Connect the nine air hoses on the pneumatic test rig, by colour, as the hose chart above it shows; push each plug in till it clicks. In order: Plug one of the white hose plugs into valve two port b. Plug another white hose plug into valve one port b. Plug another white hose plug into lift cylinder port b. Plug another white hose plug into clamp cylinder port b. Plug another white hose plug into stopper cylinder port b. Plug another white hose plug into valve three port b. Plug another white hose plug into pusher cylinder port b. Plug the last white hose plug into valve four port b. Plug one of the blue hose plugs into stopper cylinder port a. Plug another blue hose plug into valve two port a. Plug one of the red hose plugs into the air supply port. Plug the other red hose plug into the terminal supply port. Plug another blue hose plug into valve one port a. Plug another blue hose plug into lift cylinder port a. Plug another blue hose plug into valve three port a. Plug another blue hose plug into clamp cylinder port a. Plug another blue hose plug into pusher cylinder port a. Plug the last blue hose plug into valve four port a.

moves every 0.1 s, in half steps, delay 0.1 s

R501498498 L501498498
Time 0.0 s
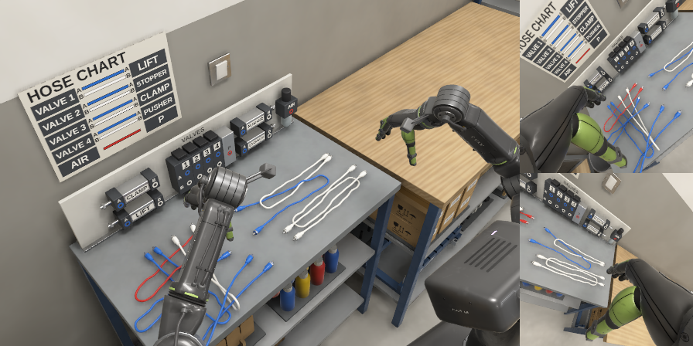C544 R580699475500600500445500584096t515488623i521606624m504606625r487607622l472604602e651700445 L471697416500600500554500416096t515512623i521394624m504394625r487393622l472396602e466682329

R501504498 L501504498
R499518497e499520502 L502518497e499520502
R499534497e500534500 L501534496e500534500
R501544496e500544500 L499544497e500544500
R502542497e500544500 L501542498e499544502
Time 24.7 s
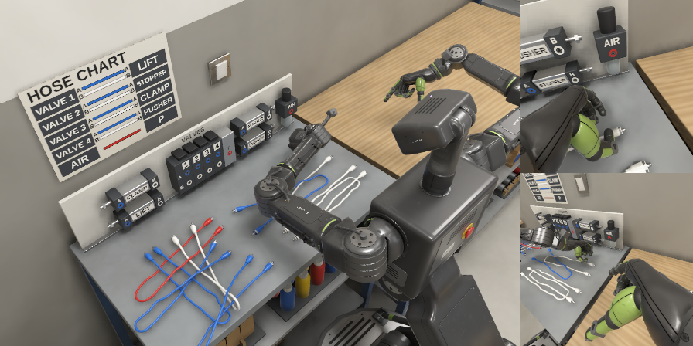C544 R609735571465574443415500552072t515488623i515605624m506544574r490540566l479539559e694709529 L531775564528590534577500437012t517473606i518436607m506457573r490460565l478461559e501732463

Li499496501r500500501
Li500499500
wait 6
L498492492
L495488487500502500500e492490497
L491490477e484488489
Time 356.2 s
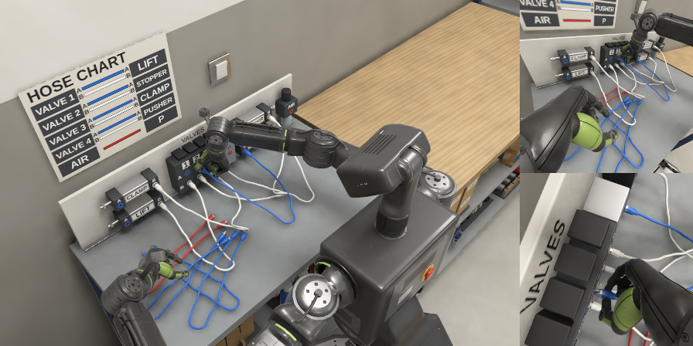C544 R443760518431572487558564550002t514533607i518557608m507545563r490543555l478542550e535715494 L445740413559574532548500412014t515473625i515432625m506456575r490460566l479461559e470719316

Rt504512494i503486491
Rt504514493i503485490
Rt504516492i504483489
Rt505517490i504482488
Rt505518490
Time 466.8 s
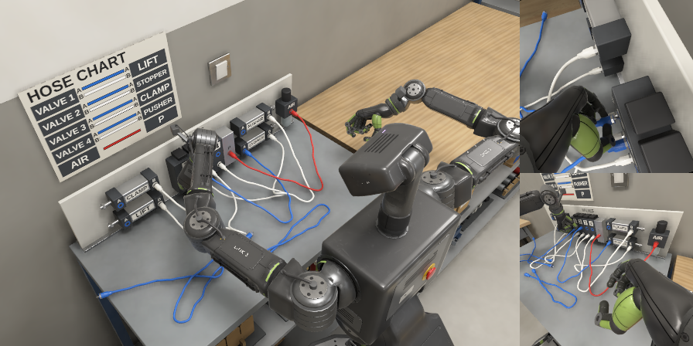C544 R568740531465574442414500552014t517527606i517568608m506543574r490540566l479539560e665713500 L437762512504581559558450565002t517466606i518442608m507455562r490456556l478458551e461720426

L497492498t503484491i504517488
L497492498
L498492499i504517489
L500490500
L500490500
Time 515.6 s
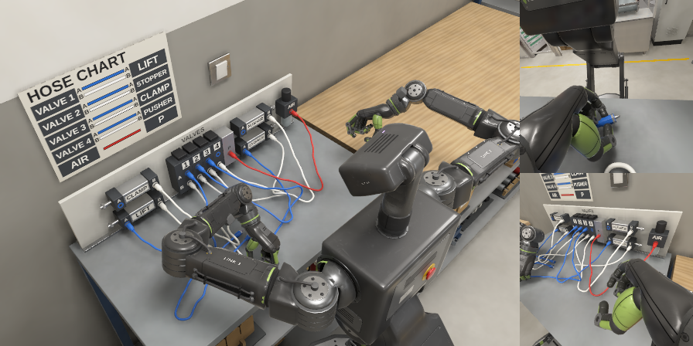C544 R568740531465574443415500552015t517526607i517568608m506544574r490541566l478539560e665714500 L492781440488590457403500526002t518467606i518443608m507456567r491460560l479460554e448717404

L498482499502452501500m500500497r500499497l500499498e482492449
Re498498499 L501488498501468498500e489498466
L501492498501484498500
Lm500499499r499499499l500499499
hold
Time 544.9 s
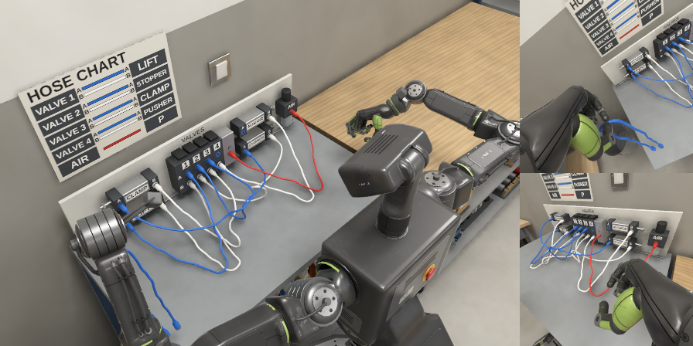C544 R568740530465574443415500552015t517526607i517568608m506544574r490541566l478539560e665715500 L426687385508599507569500427000t518464607i519448608m507457567r490459560l479460555e458704332

L507498505500502500500
L510498510500506500500
L514500515500510500500
L521500519499514502500
L528500526499518502500
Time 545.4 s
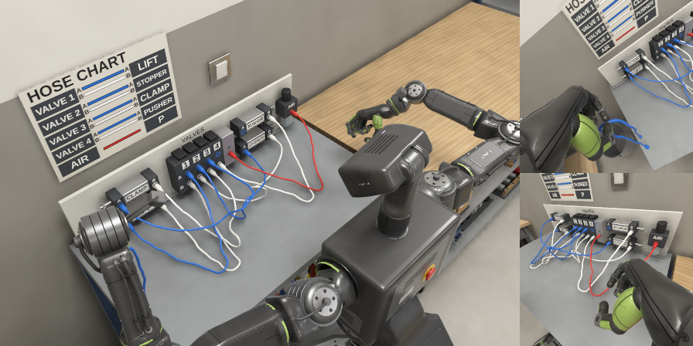C544 R568740530465574443415500552015t517526607i517568608m506544574r490541566l478539560e665715500 L428688388508599507565500424000t518464607i519448608m507457567r490459560l479460555e457704333

L535498534500522500500
L542500541500528500500
L550500547501532503500
L555500550501534503500
L558500554499536502500
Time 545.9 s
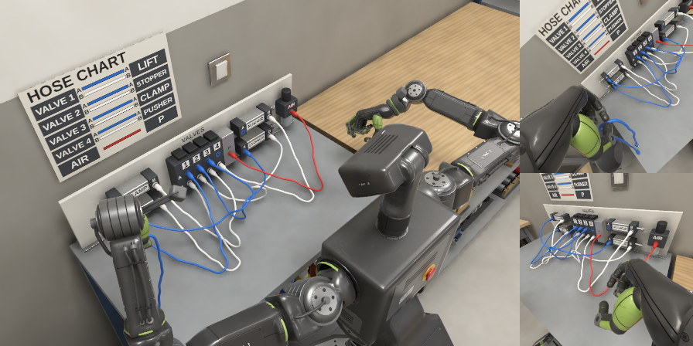C544 R568740530465574443415500552015t517526607i517568608m506544574r490541566l478539560e665715500 L439688398507600504544501410000t518464607i519448608m507457567r490459560l479460555e456703336

L560500558499538502500e491482523
L558500557500538500500
L559500555502540501500
L559502555502540501500t500496498
L559502555500540500500
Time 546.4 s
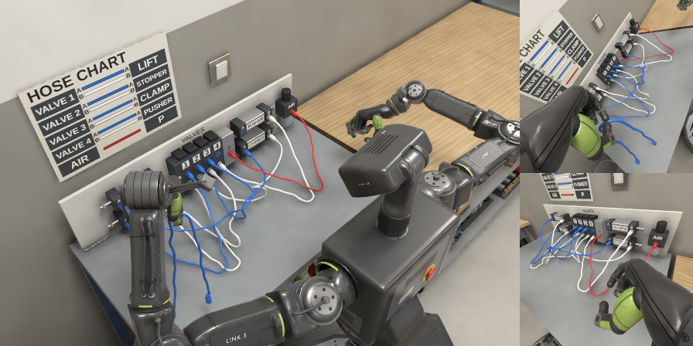C544 R568740530465574443415500552015t517526607i517568608m506544574r490541566l478539560e665715500 L455688414506600501509500400000t518464607i519448608m507457567r490459560l479460555e452698344

L558504554500540500500
L558504554500540500500
L559506555500542500500e489482551
L560506553500542500500e491482552
L560506551500540500500
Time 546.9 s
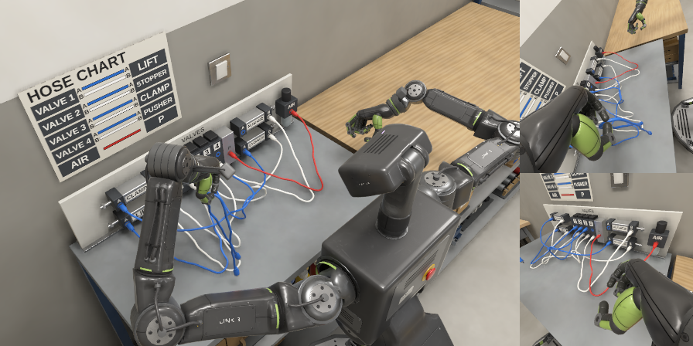C544 R568740530465574443415500552015t517526607i517568608m506544574r490541566l478539560e665715500 L471690429505600498470499405000t518464607i519448608m507457567r490459560l479460555e449694358

L557508551501538498500
L557510551501534498500
L557514551501532498500
L555520550501526498500e501492559
L555524550500522500500
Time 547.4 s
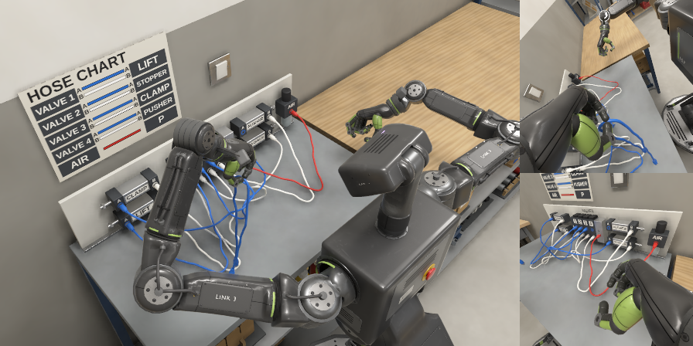C544 R568740530465574443415500552015t517526607i517568608m506544574r490541566l478539560e665715500 L487693444504600496440500420000t518464607i519448608m507457567r490459560l479460555e447691375

L554526549502516501500
L552530548503512499500
L550532547
L549534548501504498500e508500549
L551532549e512494550
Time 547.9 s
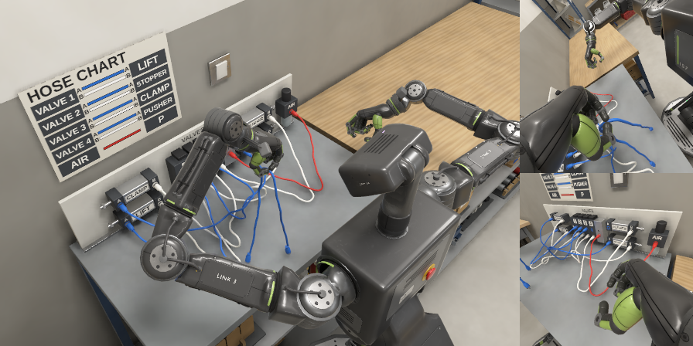C544 R568740531465574443415500552015t517526607i517568608m506544574r490541566l478539560e665715500 L502702459504600496431500428000t518464607i519448608m507457567r490459560l479460555e449691391

L547530544
L529518525
hold
hold
hold
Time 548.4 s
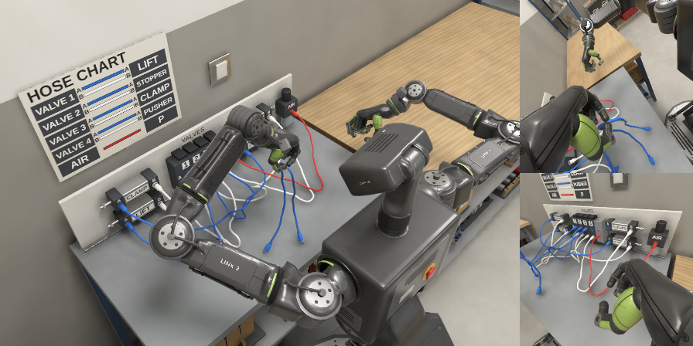C544 R568740531465574443415500552015t517526607i517568608m506544574r490541566l478539560e665715500 L510707467504600496430500428000t518464607i519448608m507457567r490459560l479460555e450691397

L499498497
hold
hold
hold
hold
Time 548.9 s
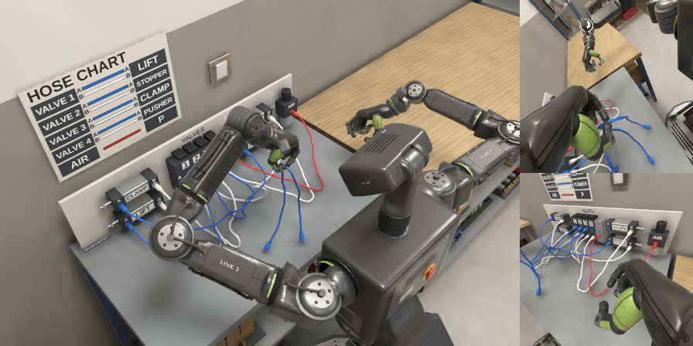C544 R568740531465574443415500552015t517526607i517568608m506544574r490541566l478539560e665715500 L510707467504600496430500428000t518464607i519448608m507457567r490459560l479460555e450691397

hold
L521514519
L542528541
L551536549499500502500
L551536549
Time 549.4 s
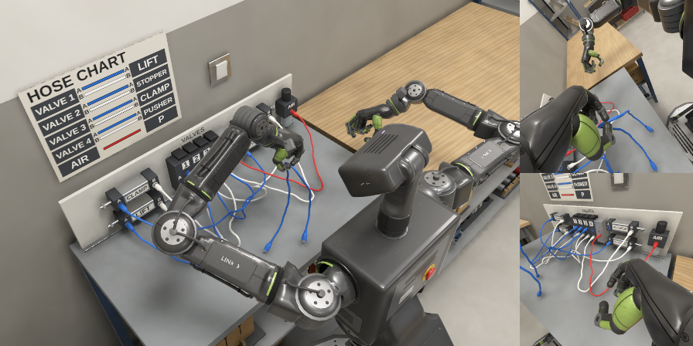C544 R568740530465574443415500552015t517526607i517568608m506544574r490541566l478539560e665715500 L516711473504600496430500428000t518464607i519448608m507457567r490459560l479460555e453691406

L549540548e524502550
L545544543e525504549
L545546541t500496498i501504498m500499500r500499499e524510546
L543548539t500495498m500499499l500500499e526514547
L542552538m500499498r500499498e525516544
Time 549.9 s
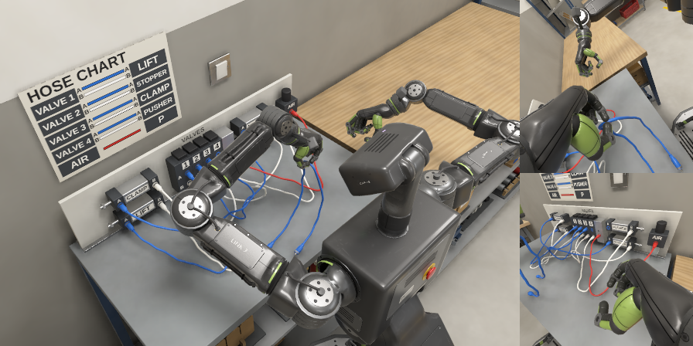C544 R568740531465574443415500552015t517526607i517568608m506544574r490541566l478539560e665715500 L529724487503600495430499428000t518464607i519448608m507456567r490459560l479460555e460694419

L538554536l500499498
L535558534m500500498r499499498
L535560534
L533562530t500495497
L530562528
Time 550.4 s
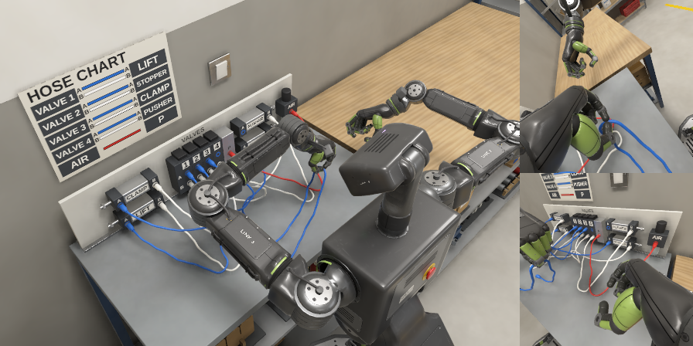C544 R568740531465574443415500552015t517526607i517568608m506544574r490541566l478539560e665715500 L539740497503600495430499428000t518464607i519448608m507456565r490457558l478459553e467701430

L526564525e522526527
L525568524t500496498
L522570520
L522570517
L519568515
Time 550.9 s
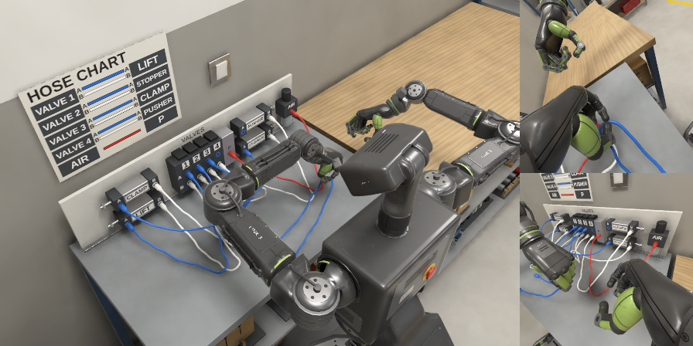C544 R568740531465574443415500552015t517526607i517568608m506544574r490541566l478539560e665715500 L546759505503600495430499428000t518464607i519448608m507456565r489457558l478459552e473710438

L515566513m500500501e518558517
L512562511r500501500e515560510
Re500498500 L509558508t499497498i500503498m500500502r500501501l501501501e516556509
L507550507r500501502e515554506
L506546502m500500502l500501502
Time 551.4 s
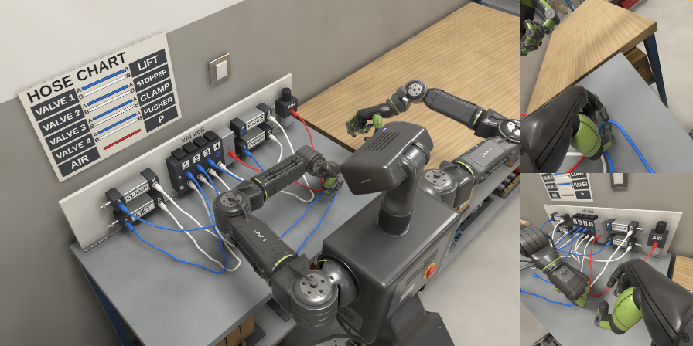C544 R568740531465574443415500552015t517526607i517568608m506544574r490541566l478539560e665715500 L550777509504600496430499428000t518464607i519448608m507456566r490458558l479459553e477726440

L503532502t500497498
L502526501r500500501l500500501e507530497
L501520498e508534498
L501514498e507526497
L501508498e506516499
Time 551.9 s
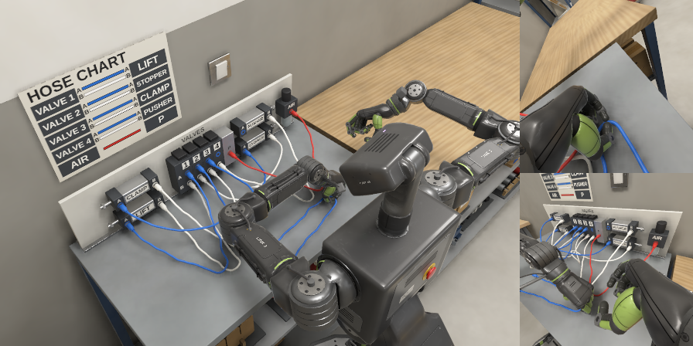C544 R568740531465574443415500552015t517526607i517568608m506544574r490541566l478539560e665715500 L550786510504600496430499428000t518464607i519448608m507456567r490459560l478460555e479734440

Le504508501
L501500496
hold
hold
hold
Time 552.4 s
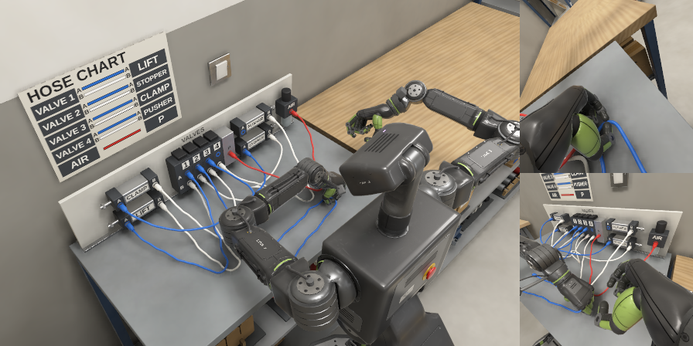C544 R568740531465574443415500552015t517526607i517568608m506544574r490541566l478539560e665715500 L551787510504600496430500428000t518464606i519448608m507456567r490459560l478460555e479735440

Lt499499499i500501499m500500501r500500501l501500501
Lt499506501i499491501m500501503r500500502l501500502
Lt497514501i498481500m500501505r500502504l500500502
Lt498516501i497479500m500500505
Lt498515500i498480499m500500503r500501503l500500502
Lt498511500i498486499m500500502
